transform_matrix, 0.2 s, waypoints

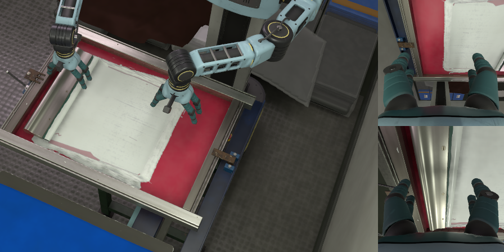R 511 -406 76, 0 -1 -100, -1 100 -1, 112, tips 19 -65 131, 19 65 131, -19 65 131, -19 -65 131. L 570 2 261, 0 0 -100, 0 -100 0, 112, tips 19 66 131, 19 -66 131, -19 -66 131, -19 66 131. Camera 1396 270 1778, -46 -12 -88, -39 92 8
right matrix: -1.000 -0.008 0.000 0.511 -0.008 1.000 -0.013 -0.406 0.000 -0.013 -1.000 0.076; gripper: 0.112; thumb: 0.019 -0.065 0.131; index: 0.019 0.065 0.131; middle: -0.019 0.065 0.131; ring: -0.019 -0.065 0.131
left matrix: 1.000 0.000 -0.002 0.570 0.000 -1.000 0.002 0.002 -0.002 -0.002 -1.000 0.261; gripper: 0.112; thumb: 0.019 0.066 0.131; index: 0.019 -0.066 0.131; middle: -0.019 -0.066 0.131; ring: -0.019 0.066 0.131

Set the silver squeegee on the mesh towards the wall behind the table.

right matrix: -1.000 -0.006 -0.002 0.510 -0.006 1.000 -0.011 -0.402 0.002 -0.011 -1.000 0.042; thumb: 0.019 -0.064 0.131; index: 0.019 0.064 0.131; middle: -0.019 0.064 0.131; ring: -0.019 -0.064 0.131
left matrix: 1.000 0.000 -0.002 0.569 0.000 -1.000 0.001 0.002 -0.002 -0.001 -1.000 0.260
